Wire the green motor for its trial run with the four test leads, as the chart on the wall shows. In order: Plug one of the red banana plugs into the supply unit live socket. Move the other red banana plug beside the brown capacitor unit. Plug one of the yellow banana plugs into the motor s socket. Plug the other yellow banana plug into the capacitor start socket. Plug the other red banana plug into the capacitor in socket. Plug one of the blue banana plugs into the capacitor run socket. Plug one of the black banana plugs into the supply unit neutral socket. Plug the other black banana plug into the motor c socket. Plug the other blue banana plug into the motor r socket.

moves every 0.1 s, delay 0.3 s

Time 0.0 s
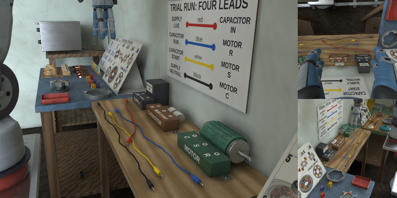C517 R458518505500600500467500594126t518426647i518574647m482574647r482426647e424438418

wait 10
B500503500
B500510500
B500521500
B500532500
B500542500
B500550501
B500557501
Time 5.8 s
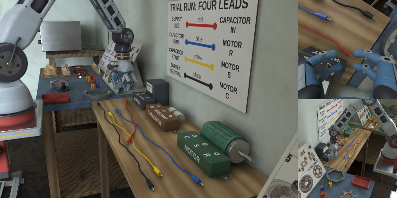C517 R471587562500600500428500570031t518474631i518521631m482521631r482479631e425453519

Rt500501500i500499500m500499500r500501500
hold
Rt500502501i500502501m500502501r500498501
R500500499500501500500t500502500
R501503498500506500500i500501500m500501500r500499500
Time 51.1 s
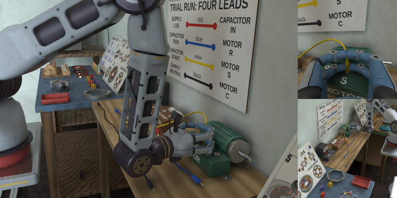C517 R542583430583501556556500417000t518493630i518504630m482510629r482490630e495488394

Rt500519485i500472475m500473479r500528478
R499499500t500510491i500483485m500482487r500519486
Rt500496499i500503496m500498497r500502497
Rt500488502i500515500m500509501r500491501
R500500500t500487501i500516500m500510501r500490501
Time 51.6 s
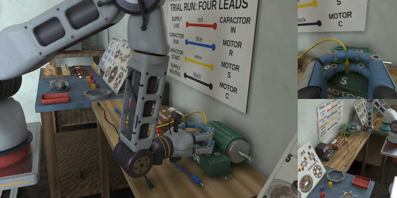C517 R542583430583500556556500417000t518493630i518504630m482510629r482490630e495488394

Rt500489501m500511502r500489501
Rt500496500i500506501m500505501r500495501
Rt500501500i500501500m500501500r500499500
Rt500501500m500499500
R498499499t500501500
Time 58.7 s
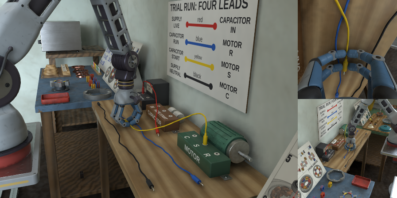C517 R479603495500600500419500441000t518491632i518506631m482506631r482480630e448458460

Rt500516487i500476480m500477482r500523487
Rt500522480i500469469m500470473r500531478
Rt500522482i500469471r500529480
Rm500472475r500529481
hold
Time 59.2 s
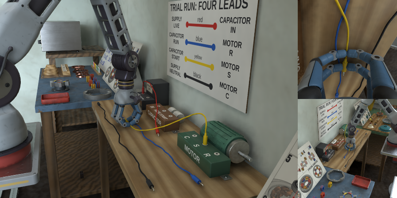C517 R479603495500600500419500441000t518492631i518505631m482503630r482482629e448458460

hold
R499497499
R501492498499499500500
R508482498496497497500
R515473497493494495500
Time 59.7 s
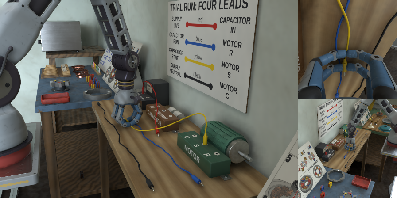C517 R479603494500600500419500441000t518492631i518505631m482503630r482483629e448458460

R522467497487491490500m500472474
R527466496482488485500
R527469497477486480500
R526474497475485477500
R523480499475484475500
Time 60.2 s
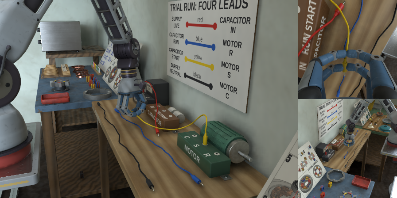C517 R487589492514598484428499431000t518492631i518505631m482503630r482483629e442453457

R521483500476483473500
R519486500477483471500
R518488500479481470500t500522481
R517489500483479470500i500470472
R516489500486478471500
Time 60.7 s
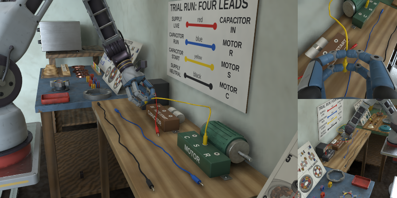C517 R501578490561567458448493415000t518492632i518504631m482503630r482483629e436458469

R516490498490477473500
R517492497493477475500
R519498495498478480500
R521504495502480484500
R521508494504483488500m500471473r500529480
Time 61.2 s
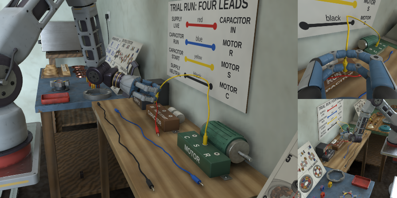C517 R511570490596520479480491402000t518492632i518504631m482503630r482483629e438468479

R519511494505487492500t500523480
R514510495504492496500
R508507497503495498500
R504504499
R501502499501499499500
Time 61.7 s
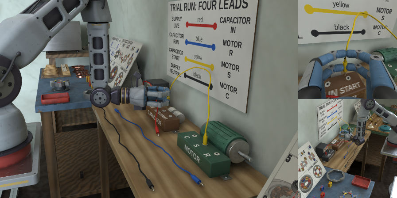C517 R521574488600502505505499400000t518491633i518504631m482503630r482483629e454478479

hold
hold
hold
hold
hold
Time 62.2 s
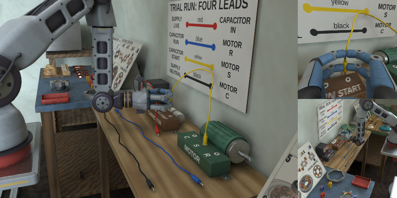C517 R522574488600500508508501400000t518491633i518504631m482503630r482483629e456480479

hold
R500503499499500499500
R499507499498500498500
R499510498498500497500
R500511497498500497500
R502511498
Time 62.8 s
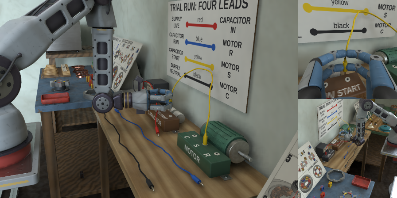C517 R522576488600499508508499400000t518491633i518504631m482503630r482483629e456482480

R502508499
R501505500
R500505500
hold
R500501500500500500500
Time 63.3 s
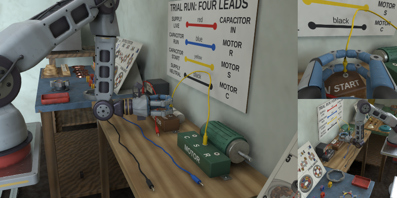C517 R522580487600496508507497400000t518491633i518504631m482503630r482483629e459488482

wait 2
R500503500
R500506500
R501509500
R501510500
R501511500
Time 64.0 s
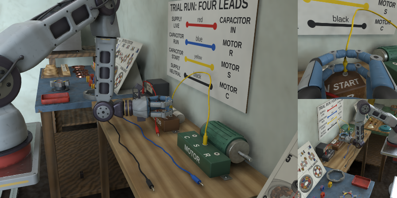C517 R522581487600496508507497400000t518491633i518504631m482503630r482483629e460489482

R501511500
hold
hold
hold
hold
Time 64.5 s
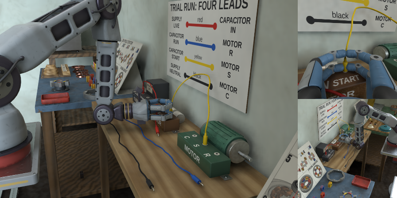C517 R522584487600497508508498400000t518491633i518504631m482503630r482484629e460491483

R501506500
R501504500
R500502501
R500500501
hold
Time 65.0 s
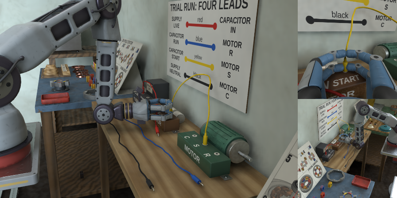C517 R522584487600497508508498400000t518491633i518504631m482503630r482484629e460491483

hold
hold
Ri500471473m500471474
Rt500516485i500479482m500480482r500522486
Rt500502494i500498495m500499495r500509497
Rt500491498i500513500m500514500r500499501
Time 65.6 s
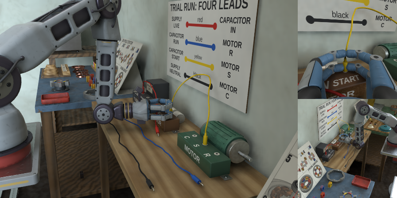C517 R522583487600497507507497400000t518491633i518504631m482503630r482484629e460491483

Rt500490499i500516501m500516501r500497502
Rt500489500i500518501m500516501r500495502
Rt500495500i500509501m500508501r500495502
Rt500499500i500502500m500502500r500496501
Rt500501500m500499500
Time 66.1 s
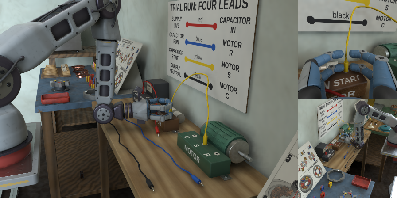C517 R522583487600497508508497400020t518481631i518517631m482518630r482483630e460491483

hold
Rt500501500m500499500
hold
R497500500
R492498500
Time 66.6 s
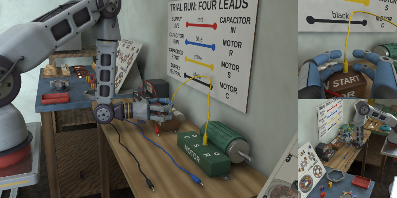C517 R522583487600497508508497400023t518480630i518519630m482520630r482480631e460491483

R485493499500502500500
R478486498501504500500r500501500
R474476497505507501500
R474471495508511503500
R479472494512516504500
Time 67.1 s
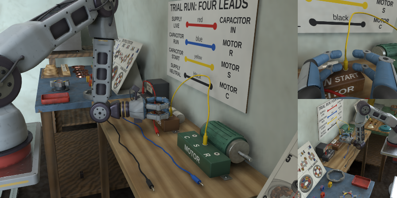C517 R516580486600497505505498400022t518481631i518519630m482519630r482479631e455488485

R486479493515520505500r500501500
R494490492518523506500
R500500491520525507500
R504505490522526507500
R505505490524526507500
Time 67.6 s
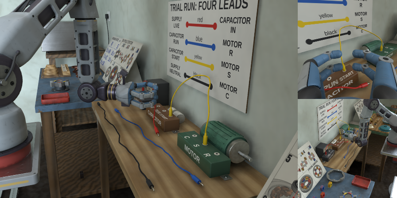C517 R507569482597507477476520405022t518481631i518519630m482519630r482481631e439472482

R505505490525526507500
R504506489526527508500
R504507489527528507500
R503507490528528507500
R503507490528528507500
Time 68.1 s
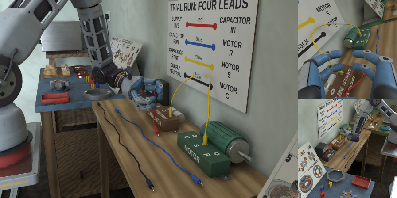C517 R508573475575536444434548442022t518481631i518519630m482519630r482481631e441465475

R503507490527528506500
R503507491527528505500
R502506492527529505500
R502507493526529504500
R502508494526529504500
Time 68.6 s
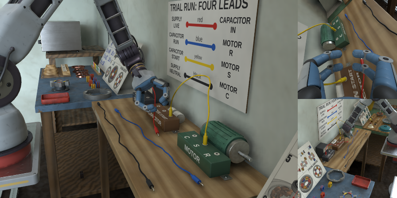C517 R509578470539572442415553509022t518481631i518519630m482519630r482481631e447458462

R502507494525529503500
R502506494524530502500
R502507496522530502500
R503506496521530502500
R503505496518528501500
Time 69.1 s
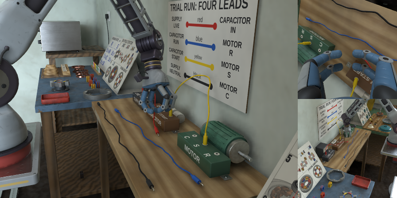C517 R509582468509595469435530570022t518481631i518519630m482519630r482481631e453454448

R502504497516524500500
R502503499511518500500
R501502498507512500500
R500501499504506500500
hold
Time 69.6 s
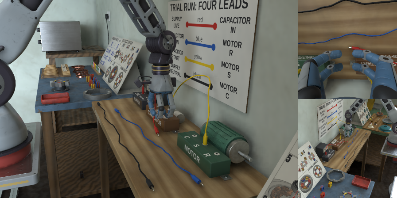C517 R510585467500600497475503597022t518481631i518519630m482519630r482481631e456451438

hold
R500500500
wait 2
R497506500500497498500
R495513500501494496500
R495522500501494495500
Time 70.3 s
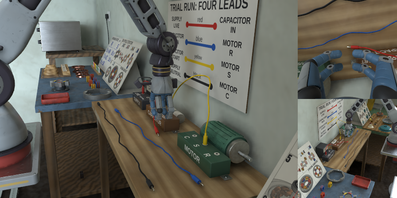C517 R510585467500600500480500598022t518481631i518519630m482519630r482481631e456451437

R497529500501495496500
R498532501
R499530500
R499522500
R496513499
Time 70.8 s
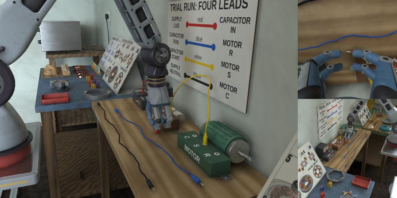C517 R508597467506600502472500596022t518481631i518519630m482519630r482481631e460455441

R490505497
R483501495
R479499494
R480495494
R487486495
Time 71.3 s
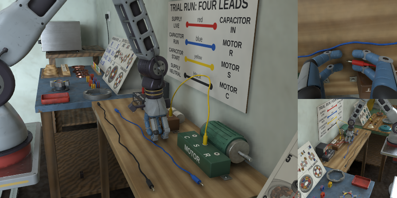C517 R505603466506600502472500596021t518481630i518519630m482519630r482481631e462457442

R494477496500501500500
R497475498502508501500
R497478499504516503500
R497485501506527506500
R497491503508535508500
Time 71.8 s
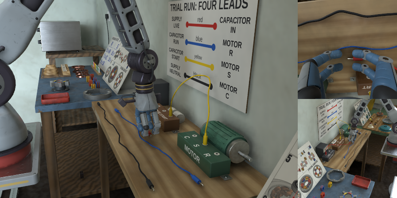C517 R498595464506600503476499597022t518481630i518519630m482519630r482481631e454451438

R497494504508539509500
R497494503509540509500
R499494503509541510500
R500494502509541511500
R501495502509540512500
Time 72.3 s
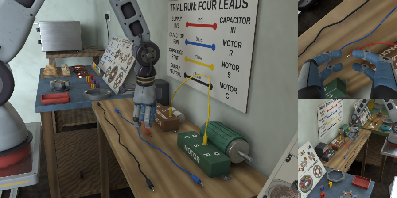C517 R496590466498599515537487592022t518481630i518519630m482519630r482481631e453448433

R501495500509540513500
R501495499509540513500
R501495499509538513500
R502496499507530510500
R502498499505520507500
